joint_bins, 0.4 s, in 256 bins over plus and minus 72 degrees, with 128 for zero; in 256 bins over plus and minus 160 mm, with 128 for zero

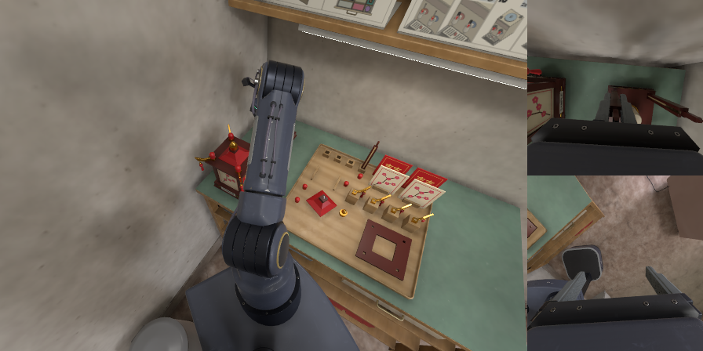R joints 27 1 0 83 -18 87 -28, 343 -463 418, 0 0 -100, 0 -100 0, 110. L joints 42 46 -30 56 -2 56 64, 338 737 149, -13 22 -97, 86 50 0, 16. Torso joints 550. Base. Head 62 55. Camera 6 65 793, 27 51 -82, 88 -47 0

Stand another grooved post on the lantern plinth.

128 128 128 128 128 128 128 255 128 129 128 129 128 127 128 0 128 128 128 128 128 128
